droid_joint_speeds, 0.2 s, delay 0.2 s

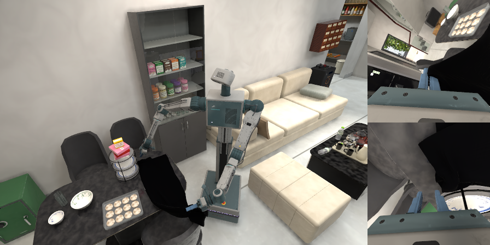R joints -41 65 72 30 -34 -102, 208 -840 828, 10 -53 -84, 88 44 -17, 30. L joints 46 -16 41 62 -49 -144, 823 -130 1076, 49 -84 -24, -48 -3 -88, 3. Torso joints 915. Camera 1448 114 2162, -79 -28 -55, -29 96 -8

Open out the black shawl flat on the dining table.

[-0.30, 0.16, 0.32, -0.02, -0.13, 1.01, 0.59, 0.00, 0.00, 0.00, 0.00, 0.00, 0.00, 1.00, 0.000]
